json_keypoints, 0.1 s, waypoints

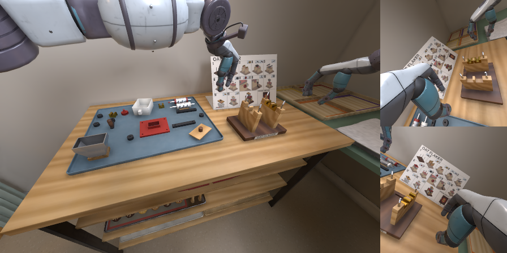R 706 -590 167, 10 4 -99, 99 10 10, 47, tips 21 25 153, 30 91 154, 6 92 154. L 772 -209 206, 0 -1 -100, -70 71 -1, 24, tips 21 -27 153, 22 -89 154, 9 -55 92. Camera 263 -9 401, 78 -8 -62, -11 -99 0
{"right": {"points": [693.9, -595.6, 286.0, 672.6, -593.8, 163.3, 738.5, -586.8, 170.1], "thumb": [21.3, 24.5, 153.0], "index": [29.8, 91.3, 154.4], "middle": [5.8, 91.6, 154.2]}, "left": {"points": [771.8, -208.1, 326.4, 756.6, -193.0, 206.3, 787.5, -224.6, 206.5], "thumb": [21.4, -27.3, 153.3], "index": [22.3, -89.4, 154.4], "middle": [8.9, -54.5, 92.4]}}

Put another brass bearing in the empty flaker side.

{"right": {"points": [693.3, -595.5, 285.9, 672.1, -593.8, 163.2, 737.7, -586.9, 169.9], "thumb": [21.4, 23.8, 153.0], "middle": [5.8, 90.9, 154.2]}, "left": {"points": [785.9, -169.4, 326.4, 768.7, -156.4, 206.3, 803.7, -183.7, 206.5], "thumb": [21.5, -28.2, 153.2], "index": [22.3, -89.1, 154.4], "middle": [8.9, -54.6, 92.6]}}
